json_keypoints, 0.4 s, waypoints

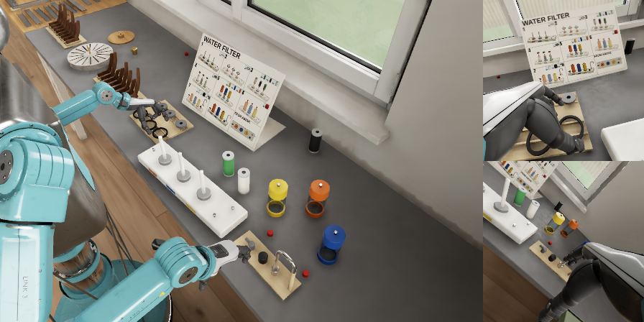R 273 -435 155, 0 0 -100, 100 0 0, 96, tips 15 -12 123, 21 106 124, 4 106 125. L 466 228 59, 13 -49 -86, -97 -26 0, 52, tips 16 -1 125, 16 -92 125, 6 -44 74. Base. Camera 60 -762 948, 44 53 -73, 77 -64 0
{"right": {"points": [272.7, -435.2, 274.9, 214.7, -435.3, 154.9, 330.7, -435.2, 154.9], "thumb": [15.0, -11.9, 123.1], "index": [21.2, 105.6, 124.3], "middle": [4.0, 106.2, 125.3]}, "left": {"points": [449.9, 286.3, 162.8, 431.1, 218.6, 59.1, 500.8, 237.5, 59.3], "thumb": [15.5, -0.8, 124.5], "index": [15.7, -92.1, 125.0], "middle": [6.1, -43.9, 74.4]}, "base": [0.0, 0.0, 0.000]}

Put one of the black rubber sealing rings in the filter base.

{"right": {"points": [272.7, -435.1, 274.9, 214.7, -435.2, 154.9, 330.7, -435.2, 154.9]}, "left": {"points": [451.4, 285.6, 129.7, 432.5, 217.8, 25.9, 502.5, 236.8, 26.1], "thumb": [15.4, -0.4, 124.4], "middle": [6.1, -44.0, 74.4]}, "base": [0.2, 0.1, 0.000]}
